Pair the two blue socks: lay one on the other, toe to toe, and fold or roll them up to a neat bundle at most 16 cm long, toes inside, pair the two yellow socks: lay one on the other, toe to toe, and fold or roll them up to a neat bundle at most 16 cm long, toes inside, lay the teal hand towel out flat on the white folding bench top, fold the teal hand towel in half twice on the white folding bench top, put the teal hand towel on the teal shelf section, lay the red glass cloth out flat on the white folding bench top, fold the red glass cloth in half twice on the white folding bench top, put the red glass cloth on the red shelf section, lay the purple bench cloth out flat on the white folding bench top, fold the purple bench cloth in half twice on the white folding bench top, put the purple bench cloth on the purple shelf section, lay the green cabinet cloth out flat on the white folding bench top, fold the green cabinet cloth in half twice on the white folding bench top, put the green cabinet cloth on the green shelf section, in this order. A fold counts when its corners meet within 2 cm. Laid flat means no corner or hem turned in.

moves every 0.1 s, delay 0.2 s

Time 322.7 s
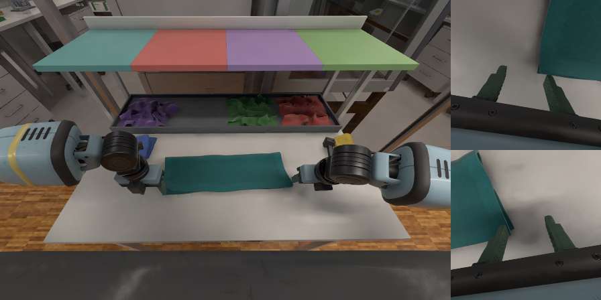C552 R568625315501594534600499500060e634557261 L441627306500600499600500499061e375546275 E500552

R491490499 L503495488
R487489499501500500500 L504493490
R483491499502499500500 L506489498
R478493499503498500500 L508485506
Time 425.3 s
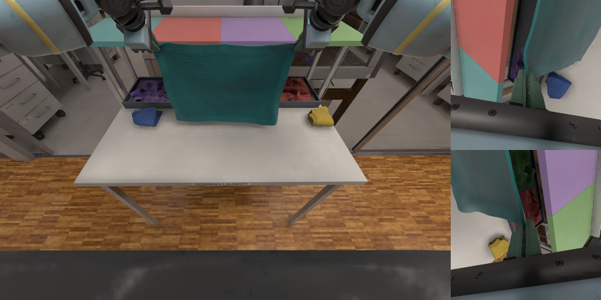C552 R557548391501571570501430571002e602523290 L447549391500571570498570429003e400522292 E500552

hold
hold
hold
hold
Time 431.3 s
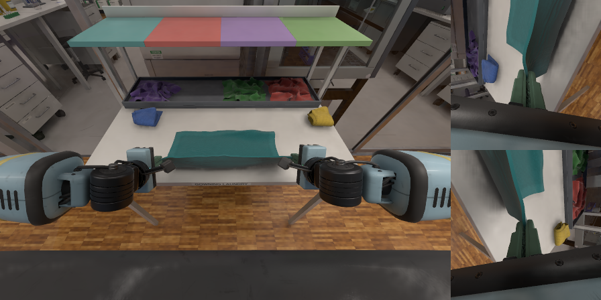C552 R556607328501566575500425566002e629551270 L447607326499566575499575434003e373550272 E500552

R500488527492500500500 L500487527492500500500e508481509
R501491526492500500500 L500490526492500500500
R501493525492500500500 L500494525492500500500
R500502522492500500500 L500501522492500500500
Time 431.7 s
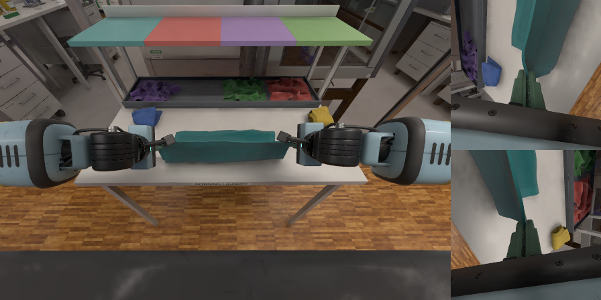C552 R556602339501574567500433574002e626545274 L446601337499574567499567426003e375543275 E500552

R500503522493500500500 L500502521493500500500
R500506520493501500500 L500506520493500500500
R500507520493500500500 L500508520493500500500
R500509519493500500500 L499510519493500500500
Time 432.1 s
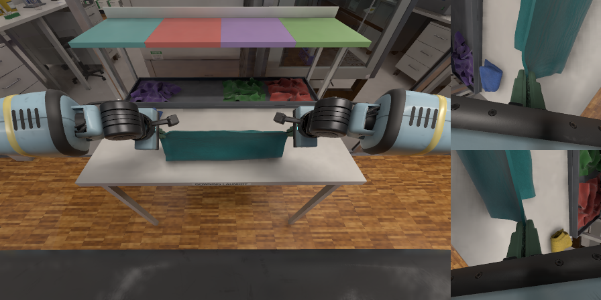C552 R556602350501581558500442581002e622543279 L447601348500581558499558419003e379541280 E500552

R500509516494500500500 L500509516494500500500
R500507511495500500500 L500507512495500500500
R500505507497500500500 L500504507497500500500
L500502503
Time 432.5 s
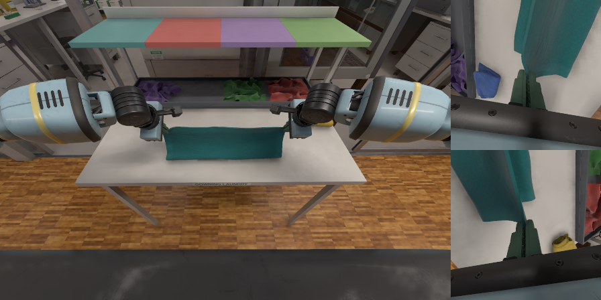C552 R556605358501587550500450587002e616543283 L447605356500587550499550413003e384542284 E500552

hold
hold
L499500500
hold
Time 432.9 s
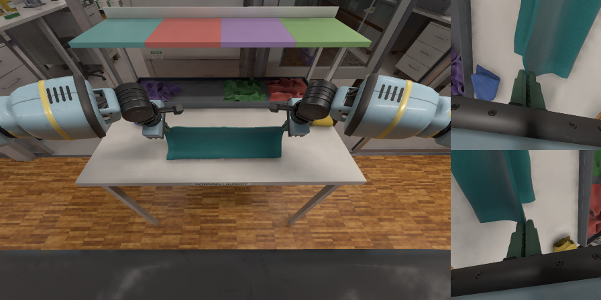C552 R556606360500588548500452588002e615544285 L447606358500588547499547412003e386542286 E500552

hold
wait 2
L500500500499500500500
hold
hold
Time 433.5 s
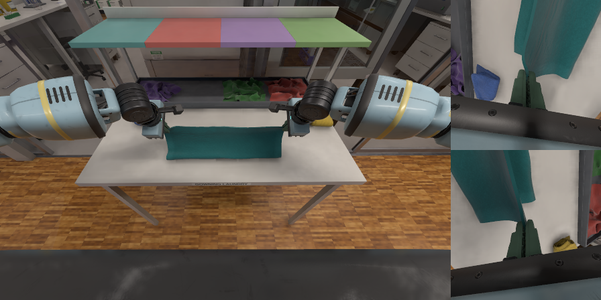C552 R556606360500588548500452588002e615544285 L446606358500588547499547412003e386542286 E500552

hold
R500497500 L500497500
R500492499499500500500 L500493499e500493501
R500486498e501490500 L500486499499500500500
R501481497498500500500 L500481499498500500500
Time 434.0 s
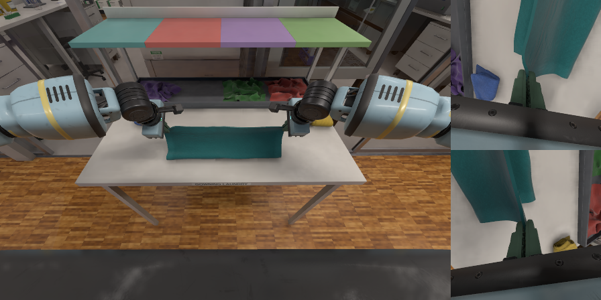C552 R556606360501588548500452588002e615543285 L447606358500588547499547412003e386542286 E500552

R501474497 L500475500498500500500
R501475496498500500500 L500476499
R501471496498500500500 L501472499498500500500
R500471495497500500500 L501471499497500500500
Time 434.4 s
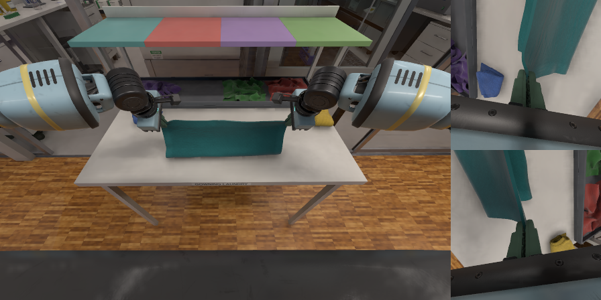C552 R556597358500589546500454589002e616538284 L447598357500589545499545411003e386537285 E500552

R500472495 L500471499
R499474495498500500500e498485499 L499473498498500500500
R500475493497500500500 L499473496497500500500
R500473492497500500500 L500473494
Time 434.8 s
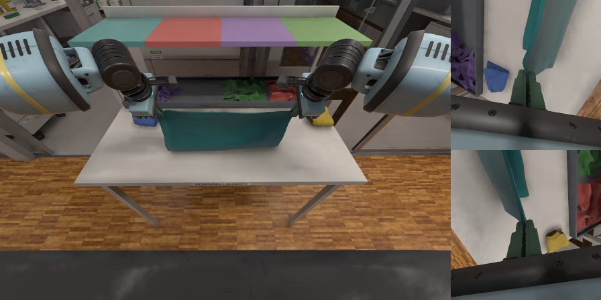C552 R557585356500590544500456590002e616533283 L447585357500590543499543410003e386532285 E500552

R501473489497501500500 L500473491497499501500
R500469488498500500500 L500470488497499500500
R500470485497500499500 L500470485497500500500
R500471483497500499500e500492498 L499471482497500500500e497484492
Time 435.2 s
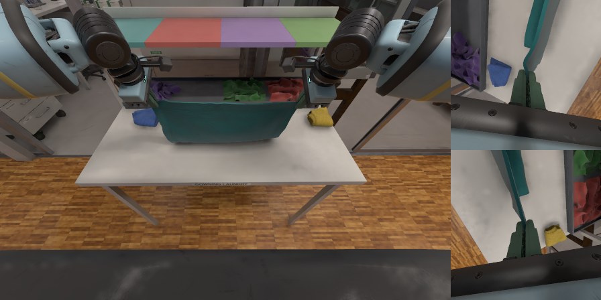C552 R557574353500592540501460592002e616528282 L447574354499592539499539408003e386527284 E500552

R499473481497500500500e502485493 L499473481497500500500e499489496
R500479480497500500500 L500478479497500500500e496488492
R500482480498500500500 L500483479498500500500
R500491479497500500500 L499491479498500501500
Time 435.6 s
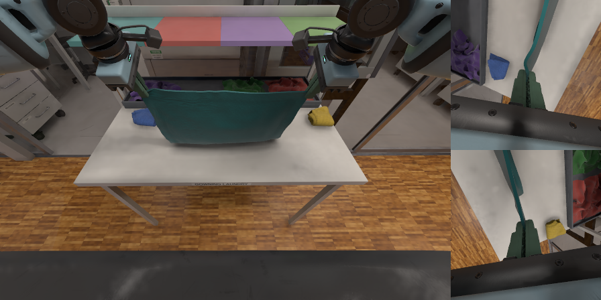C552 R556561345501593536500464593002e617522279 L446561347500593536500536407003e385521281 E500552

R500496477 L500496477498500500500
R500500474498500500500 L500499473498500500500
R500501469 L500501468498500500500
R500501465498500500500 L500501464498500500500
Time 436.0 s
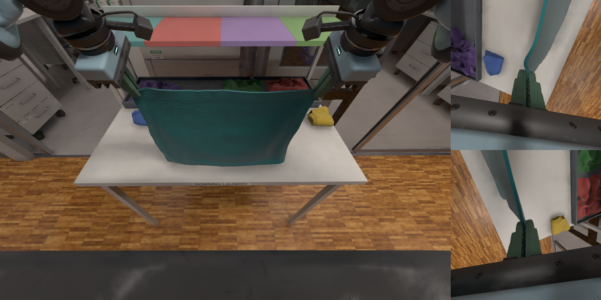C552 R556556336500594534500466594002e620519276 L446556337500594533499533406003e382517277 E500552

R501502463e511497486 L500501463
R500502464 L500502464498500500500
R499502466498500500500 L500503466e491497488
R500503470 L499503470
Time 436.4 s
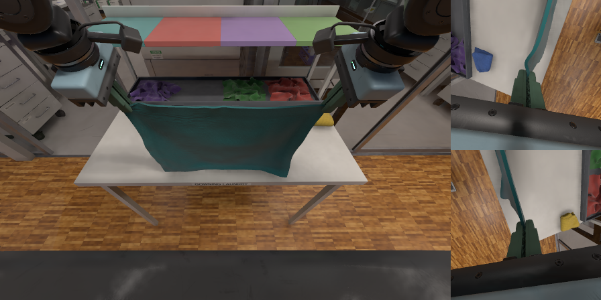C552 R556557322500595532500468595002e625519270 L446556322500595532499532405003e377518272 E500552

R500504477 L499503477
R500505484 L500505484
R500507491 L500507491499500500500
R500510496 L500510496
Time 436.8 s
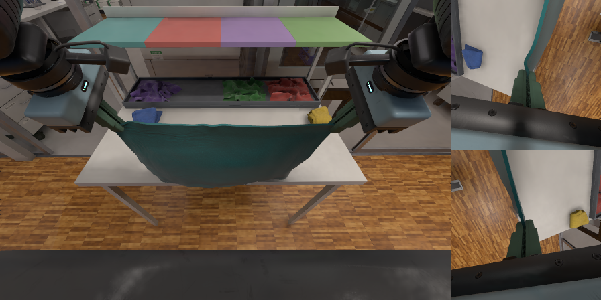C552 R556558309500595531501469595002e628519266 L446558310500595531499531405003e373518268 E500552

R500515498 L500515498
R500518498 L500518499
R501519498 L500519499
R501518499 L500517499
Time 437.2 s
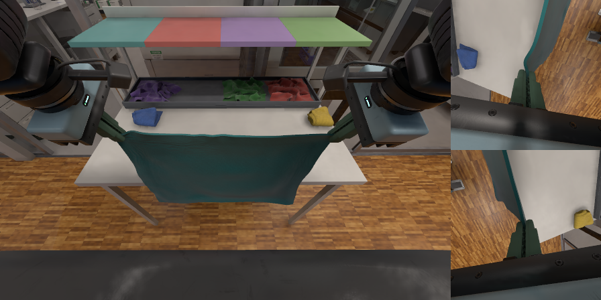C552 R556563306501595531500469595002e629521266 L446562307500595530499530405003e372520267 E500552

R500514499 L500514499
R500510500 L500510499
R500505500
hold
